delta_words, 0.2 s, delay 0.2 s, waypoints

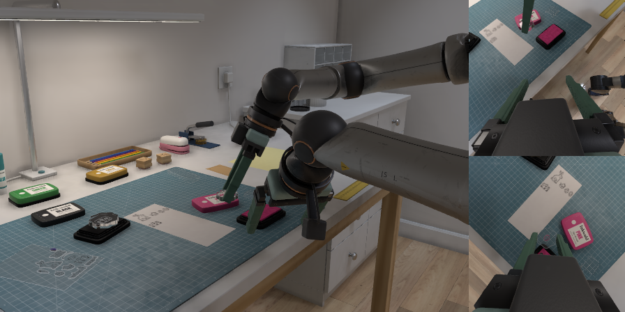R -10 315 825, -42 91 -3, -3 1 100, 39. L 73 303 652, -13 77 63, 98 0 21, 80. Camera 1129, 0 28 96, 100 0 0

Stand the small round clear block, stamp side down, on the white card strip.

R left 86 down 15 near 13 tipaway 0 close 8 L right 0 tipaway 0
